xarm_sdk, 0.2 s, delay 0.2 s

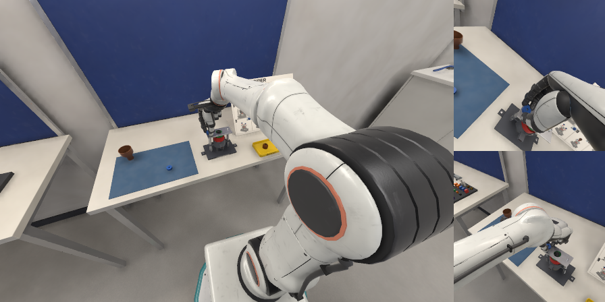R 595 77 146, 0 1 -100, 98 22 0, 14, tips 20 47 176, 34 82 178, 8 82 178, -15 61 79, -31 59 72. Camera 19 136 592, 68 -17 -72, -25 -97 0
arm.set_servo_cartesian([594.7, 76.5, 145.6, -179.9, -0.4, 102.7])
arm.set_gripper_position(88)
arm.move_thumb(20.5, 46.6, 176.2)
arm.move_index(34.1, 82.0, 178.2)
arm.move_middle(8.0, 82.0, 177.6)
arm.move_ring(-14.7, 61.1, 79.4)
arm.move_little(-31.3, 59.1, 72.4)

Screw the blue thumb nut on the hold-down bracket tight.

arm.set_servo_cartesian([594.3, 77.0, 144.9, -179.7, 0.1, 87.6])
arm.set_gripper_position(2)
arm.move_thumb(25.4, 77.9, 164.5)
arm.move_index(30.5, 65.5, 172.1)
arm.move_middle(8.0, 67.6, 171.2)
arm.move_ring(-15.0, 61.6, 79.0)
arm.move_little(-30.1, 59.1, 72.9)
